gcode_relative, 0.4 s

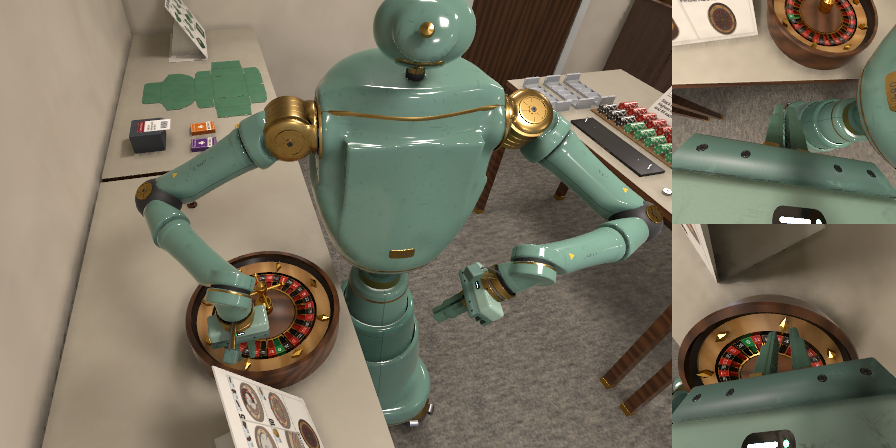R 310 -361 942, 0 0 -100, 17 -99 0, 17. L 309 44 1022, -9 -65 -75, -99 15 0, 4. Base. Camera 793 -250 1754, -72 11 -68, 12 99 3

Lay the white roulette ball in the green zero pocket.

T1 G91 G1 X-0.5 Y0.0 Z8.1
T2 G91 G1 X0.0 Y0.0 Z0.0 A0.0 B0.0 C0.0 S7.2
